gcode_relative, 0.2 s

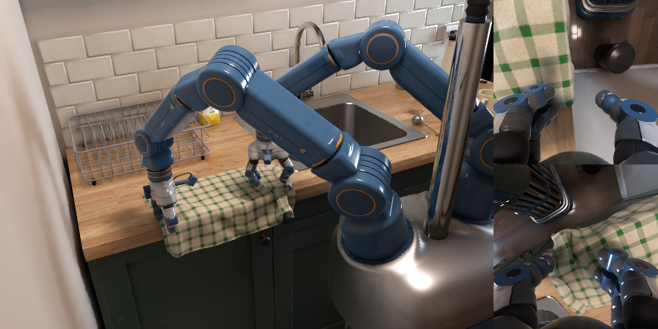R 365 220 981, -3 -2 -100, 50 87 -3, 50, tips 0 -37 116, 15 36 117, -15 36 117. L 363 513 938, -8 0 -100, -100 0 8, 50, tips 0 37 116, 15 -36 117, -15 -36 117. Camera -603 672 1604, 81 -33 -48, -39 -92 -5

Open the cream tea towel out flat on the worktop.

T1 G91 G1 X2.3 Y1.7 Z-0.6 A-0.5 B0.0 C-8.2 S50.7
T2 G91 G1 X0.0 Y0.0 Z0.0 A0.0 B0.0 C0.0 S49.9
